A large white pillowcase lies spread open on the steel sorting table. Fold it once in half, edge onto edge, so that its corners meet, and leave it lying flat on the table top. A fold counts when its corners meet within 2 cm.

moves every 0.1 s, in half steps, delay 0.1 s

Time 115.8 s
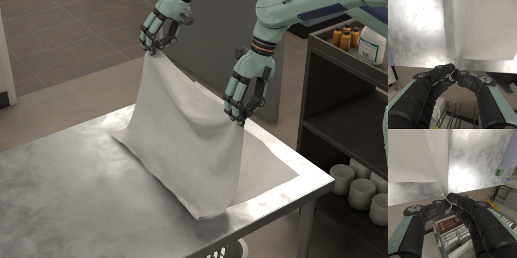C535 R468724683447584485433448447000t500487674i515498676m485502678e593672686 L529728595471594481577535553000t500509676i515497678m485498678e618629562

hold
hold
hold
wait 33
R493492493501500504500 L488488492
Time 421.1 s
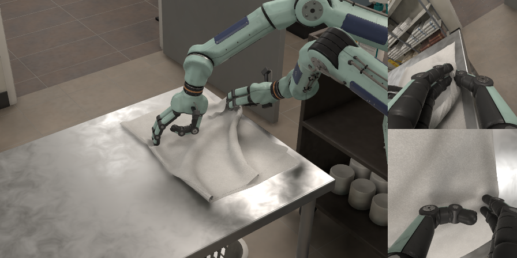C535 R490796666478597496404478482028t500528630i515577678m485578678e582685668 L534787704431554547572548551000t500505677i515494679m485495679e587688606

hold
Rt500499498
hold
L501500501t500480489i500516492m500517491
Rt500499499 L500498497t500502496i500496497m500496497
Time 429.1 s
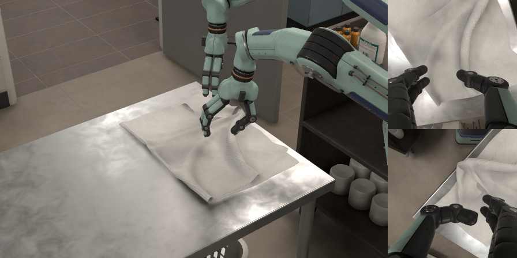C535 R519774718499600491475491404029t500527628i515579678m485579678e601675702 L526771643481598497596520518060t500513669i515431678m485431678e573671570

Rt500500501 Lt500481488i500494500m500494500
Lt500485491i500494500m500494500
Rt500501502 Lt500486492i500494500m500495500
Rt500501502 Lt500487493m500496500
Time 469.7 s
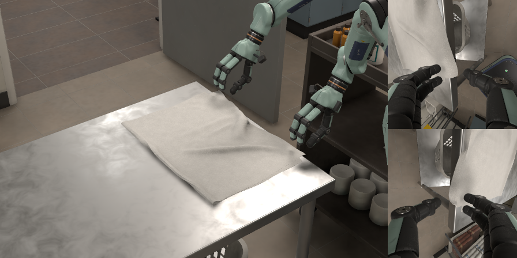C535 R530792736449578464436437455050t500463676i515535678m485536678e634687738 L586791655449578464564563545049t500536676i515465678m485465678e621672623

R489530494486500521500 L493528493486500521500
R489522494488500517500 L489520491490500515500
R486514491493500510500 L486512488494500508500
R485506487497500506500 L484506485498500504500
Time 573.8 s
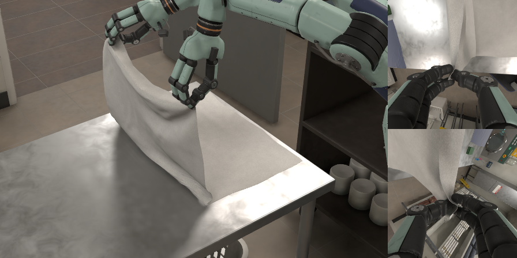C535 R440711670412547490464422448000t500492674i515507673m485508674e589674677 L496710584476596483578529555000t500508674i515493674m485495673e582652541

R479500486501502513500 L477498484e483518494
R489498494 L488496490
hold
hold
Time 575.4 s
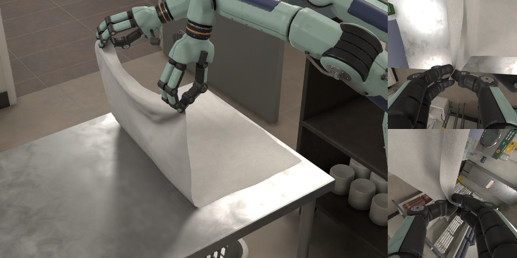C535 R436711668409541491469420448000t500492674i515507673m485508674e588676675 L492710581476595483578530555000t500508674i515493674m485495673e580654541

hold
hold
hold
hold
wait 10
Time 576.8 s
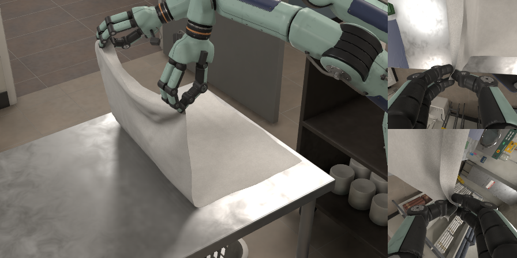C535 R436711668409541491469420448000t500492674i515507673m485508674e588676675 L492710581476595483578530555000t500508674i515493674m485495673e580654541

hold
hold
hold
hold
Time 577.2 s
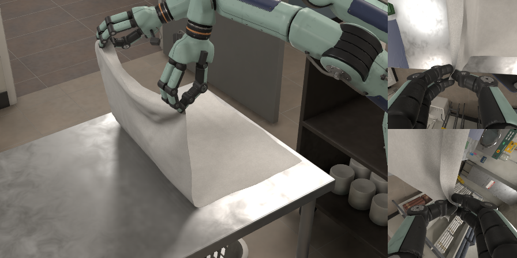C535 R436711668409541491469420448000t500492674i515507673m485508674e588676675 L492710581476595483578530555000t500508674i515493674m485495673e580654541

hold
hold
hold
hold
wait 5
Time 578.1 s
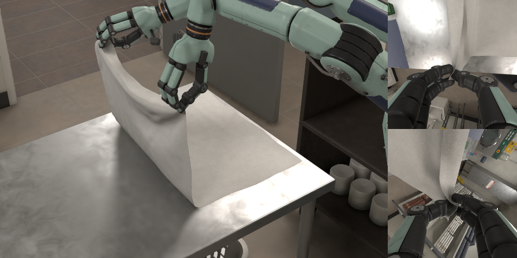C535 R436711668409541491469420448000t500492674i515507673m485508674e588676675 L492710581476595483578530555000t500508674i515493674m485495673e580654541

hold
hold
hold
hold
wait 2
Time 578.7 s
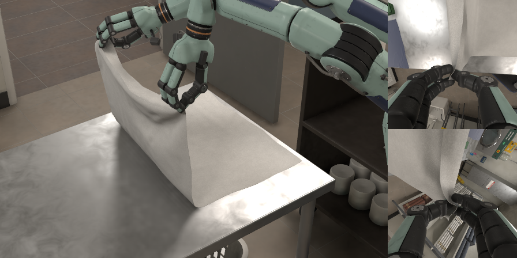C535 R436711668409541491469420448000t500492674i515507673m485508674e588676675 L492710581476595483578530555000t500508674i515493674m485495673e580654541

hold
hold
hold
hold
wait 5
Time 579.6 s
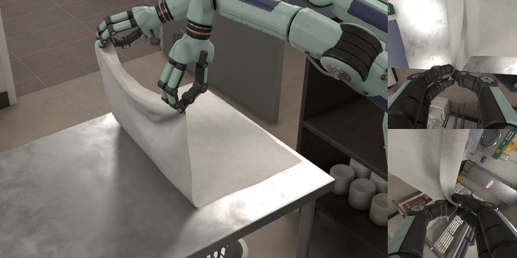C535 R436711668409541491469420448000t500492674i515507673m485508674e588676675 L492710581476595483578530555000t500508674i515493674m485495673e580654541

hold
hold
hold
hold
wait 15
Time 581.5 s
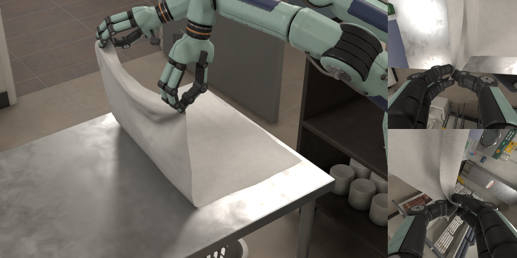C535 R436711668409541491469420448000t500492674i515507673m485508674e588676675 L492710581476595483578530555000t500508674i515493674m485495673e580654541

hold
hold
hold
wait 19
R507502505500500497500 L508498506
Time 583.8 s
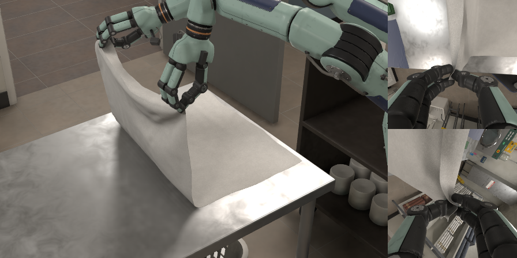C535 R436711668409541491469420448000t500491674i515507673m485508674e588676675 L492710581476595483578530555000t500508674i515493674m485495673e580654541

R514504512500498492500 L517494512
R523502519499498487500 L525492521
R529502525499498484500 L530490524
R531504528499498482500 L536490527
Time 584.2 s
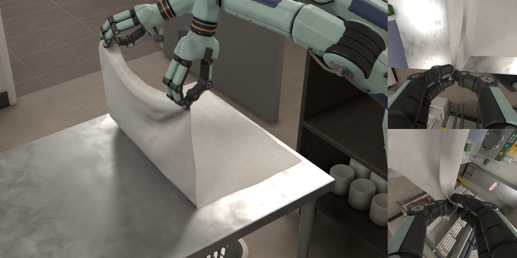C535 R440712671412547490465422448000t500491674i515507673m485508674e589674677 L495709584476595483578530555000t500508674i515493674m485495673e581652541

R534508531499498479500 L540488528
R536508530499498479500 L543492531
R534508528499498482500 L543494531
R533506524501498483500 L540496528
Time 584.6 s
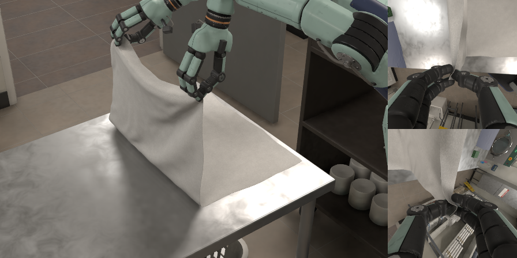C535 R448714678420559488454428448000t500491674i515507673m485508674e592671681 L505707591475595483578530555000t500508674i515493674m485495673e586647541

R530508521501498486500 L536498524
R523506516500500489500 L528498518
R518504513499500490500 L521500514
R510502505 L511500509
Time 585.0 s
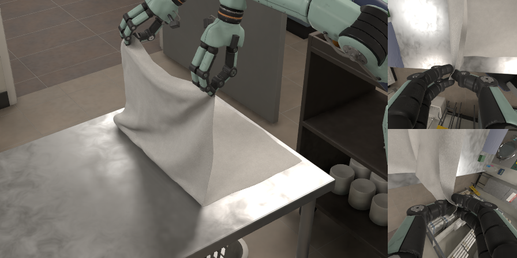C535 R453715681426566488448432447000t500491674i515507673m485508674e593670683 L511706595475595483578530555000t500508674i515493674m485495673e589645542

hold
hold
hold
hold
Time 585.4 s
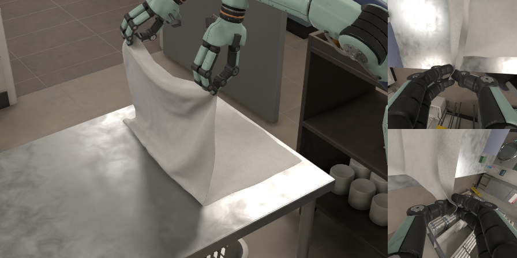C535 R454716681427567488448433448000t500491674i515507673m485508674e593670683 L512706596476595483578530555000t500508674i515493674m485495673e589645542

hold
hold
hold
hold
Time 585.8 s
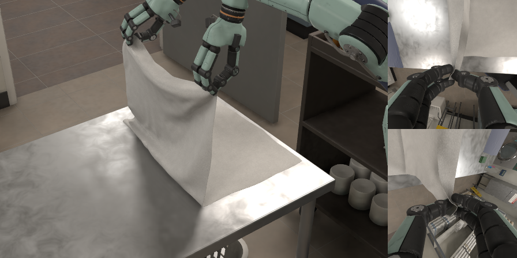C535 R454716681427567488448433448000t500491674i515507673m485508674e593670683 L512706596476596483578530555000t500508674i515493674m485495673e589645542

hold
hold
hold
hold
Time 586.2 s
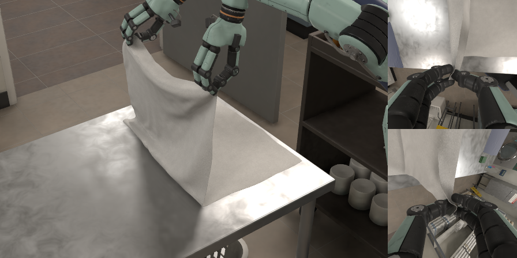C535 R454716681427567488448433448000t500491674i515507673m485508674e593670683 L512706596476596483578530555000t500508674i515493674m485495673e588645542

hold
hold
hold
hold
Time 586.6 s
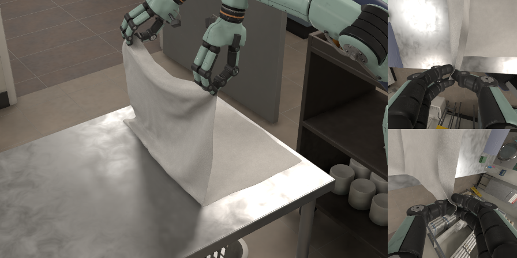C535 R454716681427567488448433448000t500491674i515507673m485508674e593670683 L512706596476595483578530555000t500508674i515493674m485495673e588645542

hold
hold
hold
hold
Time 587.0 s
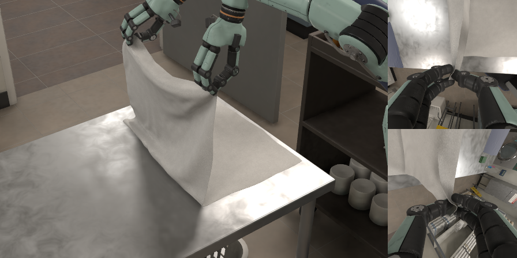C535 R454716681427567488448433448000t500491674i515507673m485508674e593670683 L512706596476595483578530555000t500508674i515493674m485495673e588645542

hold
hold
hold
hold
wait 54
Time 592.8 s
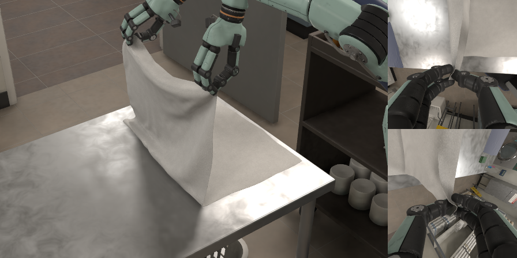C535 R454716681427567488448433448000t500491674i515507673m485508674e593670683 L512706596476595483578530555000t500508674i515493674m485495673e588645542

hold
hold
hold
hold
hold
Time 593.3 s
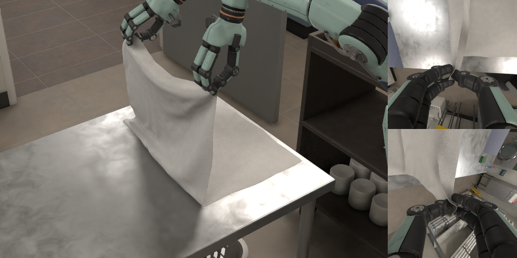C535 R454716681427567488448433448000t500491674i515507673m485508674e593670683 L512706596476595483578530555000t500508674i515493674m485495673e588645542

hold
hold
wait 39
R490500493501500504500 L495500491
R479502484501500507500 L486500485
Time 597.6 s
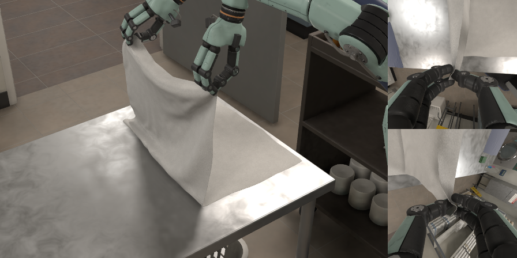C535 R454716681426567488448433448000t500491674i515507673m485508674e593670682 L512706596476596483578530555000t500508674i515493674m485495673e588645542

R471504475501502513500 L478498479
R464504470499502517500 L473498476
R460508469502502520500 L470500473
R455510466501502521500 L467502473
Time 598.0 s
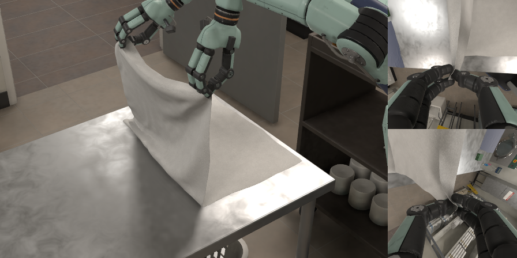C535 R448716677421561489453429448000t500491674i515507673m485508674e591672681 L507706592476596483578530555000t500508674i515493674m485495673e587646541

R456514464501502521500 L468502475
R459518467501502521500 L472502482
R466516472501502521500 L479502486
R470516476499502520500 L481502488
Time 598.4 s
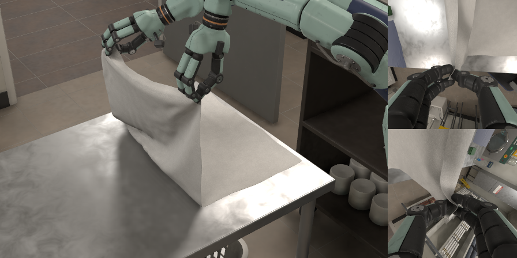C535 R437719669412547490464423448000t500491674i515507673m485508674e587679676 L500707587476596483578529555000t500508674i515493674m485495673e584650541

R477514481501502516500 L485502490
R485510484501502513500 L489502494
R493506490
hold
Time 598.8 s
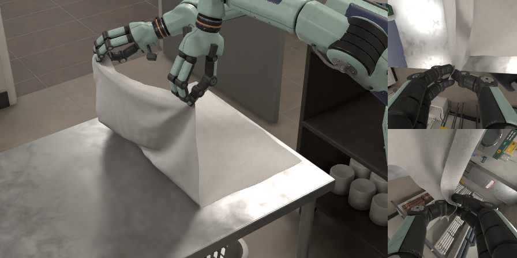C535 R433722665408538491472420448000t500491674i515507673m485508674e585682673 L497707585476596483578529555000t500508674i515493674m485495673e583651541

hold
hold
R500498500
hold
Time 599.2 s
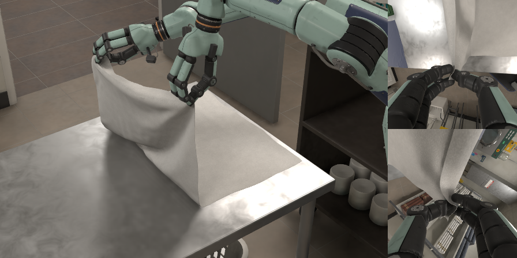C535 R433722665408537492472419448000t500491674i515507673m485508674e585682673 L497707585476596483578530555000t500508674i515493674m485495673e583651541

hold
hold
hold
hold
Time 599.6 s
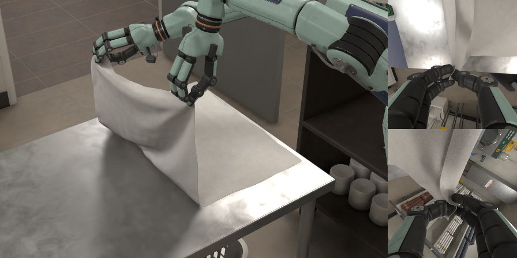C535 R433722665408537492472419448000t500491674i515507673m485508674e585682673 L497707585476595483578530555000t500508674i515493674m485495673e583651541

hold
hold
hold
hold
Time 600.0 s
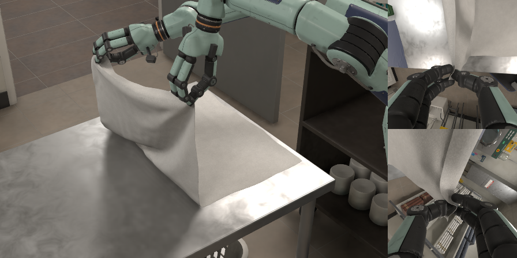C535 R433722665408537492472419448000t500491674i515507673m485508674e585682673 L497707585476595483578530555000t500508674i515493674m485495673e583651541

hold
hold
hold
hold
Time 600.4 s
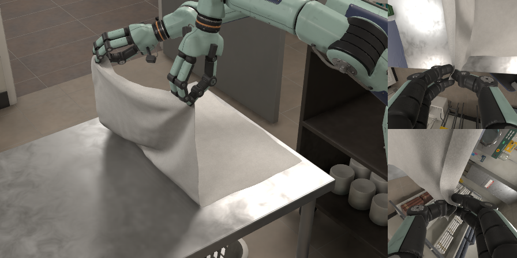C535 R433722665408537492472419448000t500491674i515507673m485508674e585682673 L497707585476595483578530555000t500508674i515493674m485495673e583651541

hold
hold
hold
hold
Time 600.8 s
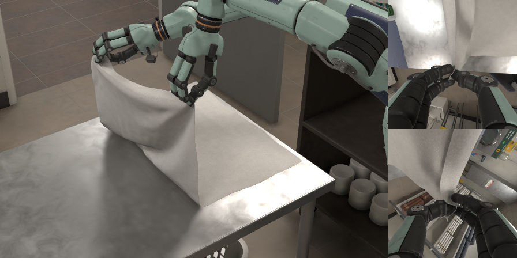C535 R433722665408537492472419448000t500491674i515507673m485508674e585682673 L497707585476595483578530555000t500508674i515493674m485495673e583651541

hold
hold
hold
hold
hold
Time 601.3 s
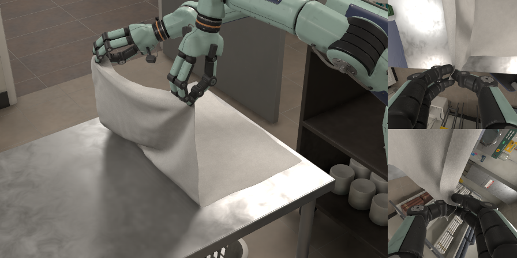C535 R433722665408537492472419448000t500491674i515507673m485508674e585682673 L497707585476595483578530555000t500508674i515493674m485495673e583651541

hold
hold
hold
hold
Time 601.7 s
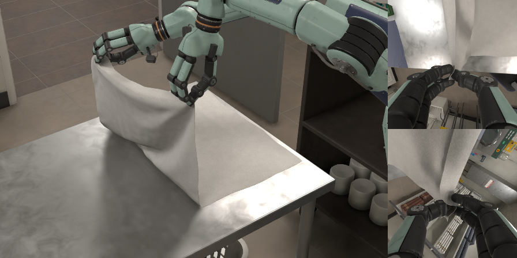C535 R433722665408537492472419448000t500491674i515507673m485508674e585682673 L497707585476595483578530555000t500508674i515493674m485495673e583651541

hold
hold
hold
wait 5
R507498507500498494500 L506498503
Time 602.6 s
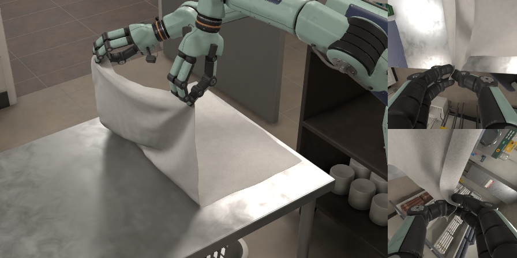C535 R433722665408537492472419448000t500491674i515507673m485508674e585682673 L497707585476595483578530555000t500508674i515493674m485495673e583651541

R515496513500498489500 L512498508
R525490521499498484500 L519496512
R533492524499498482500 L523496516
R536490530499498479500 L528496518
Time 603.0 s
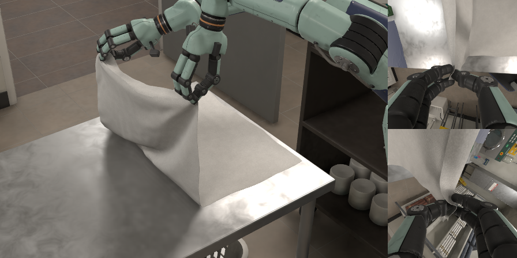C535 R438721669412547490465423447000t500491674i515507673m485508674e587678676 L501707587476595483578530555000t500508674i515493674m485495673e584649541

R538490533500498476500 L530496521
R540488534500498476500 L532498522
R543490534498498477500 L532500520
R541492533499498479500 L530502518
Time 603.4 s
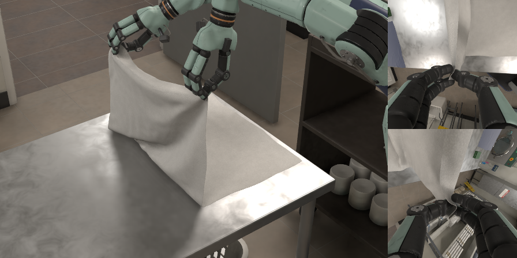C535 R446719676421560489453429447000t500491674i515507673m485508674e590674680 L507706592475595483578530555000t500508674i515493674m485495673e587646541

R539494527499498482500 L528502518
R532498520501500486500 L522502515
R522496515499500490500 L515502510
R512498508 L510500505
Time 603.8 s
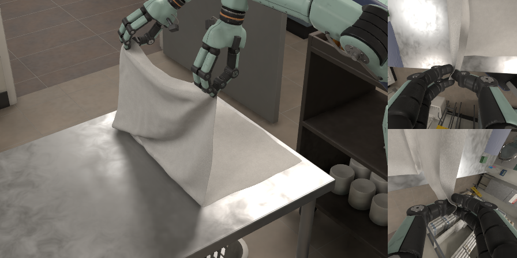C535 R453718680427568488447434447000t500491674i515506673m485508674e592672682 L512707595475595483578530555000t500508674i515493674m485495673e589644541

R504500502500500497500
R500500500
hold
L500500500
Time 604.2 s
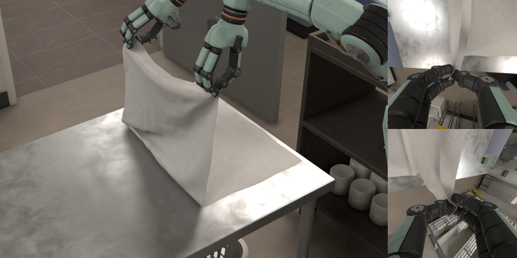C535 R454718681428569488446434447000t500491674i515506673m485508674e592672682 L513707595476595483578530555000t500508674i515493674m485495673e589644541

hold
hold
hold
hold
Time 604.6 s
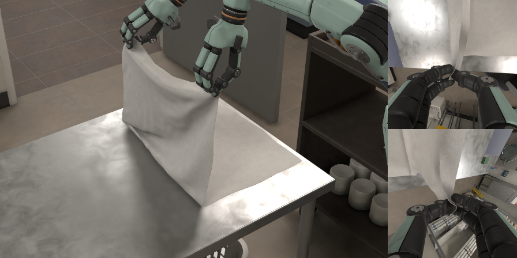C535 R454718681428569488446434447000t500491674i515506673m485508674e592672682 L513707595476596483578530555000t500508674i515493674m485495673e589644541

hold
hold
hold
hold
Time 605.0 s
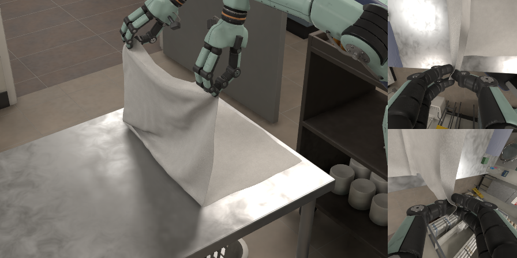C535 R454718681428569488446434447000t500491674i515506673m485508674e592672682 L513707595476596483578530555000t500508674i515493674m485495673e589644541

hold
hold
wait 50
R492500500500500506500 L491500503
R480500499501500513500 L480502505
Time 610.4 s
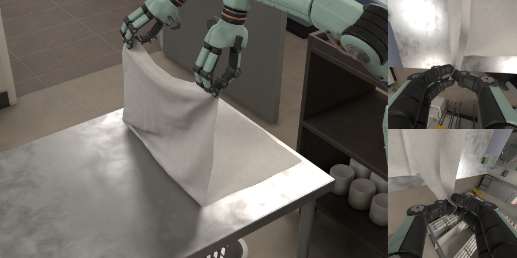C535 R453718681427568488447434447000t500491674i515506673m485508674e592672682 L512707595476595483578530555000t500508674i515493674m485495673e589645542

R467500500501502518500 L466506507
R459502500499502523500 L457508507
R453504497500502527500 L455508504
R452508495502502528500 L455506504
